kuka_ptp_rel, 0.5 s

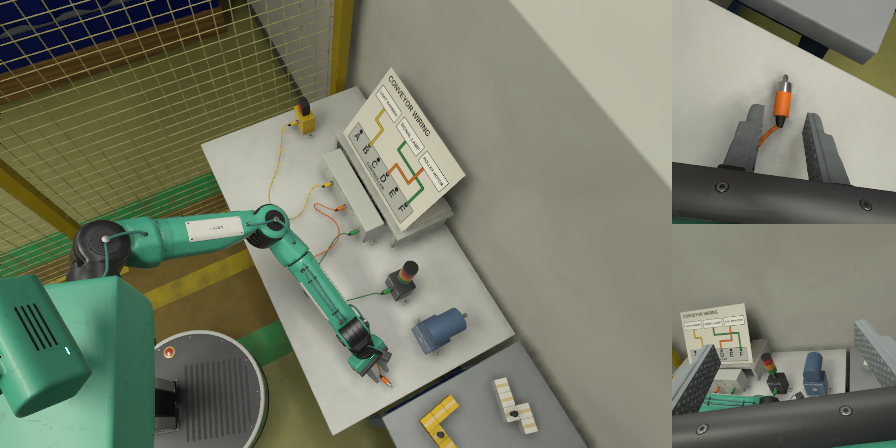R joints 47 46 8 142 -108 82 32, 465 -246 659, 81 57 -15, 56 -83 -11, 110. L joints 60 16 -95 69 61 -28 9, 684 -46 39, 38 -52 -77, -81 -59 1, 32. Torso joints 779. Base. Camera 468 -140 1460, 10 38 -92, 99 -16 5

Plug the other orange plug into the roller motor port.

R: PTP_REL {A1 -0.02, A2 -0.01, A3 -0.02, A4 0.07, A5 -0.05, A6 0.01, A7 0.05}
L: PTP_REL {A1 -0.75, A2 -4.40, A3 -1.13, A4 -7.62, A5 3.82, A6 2.77, A7 -3.36}
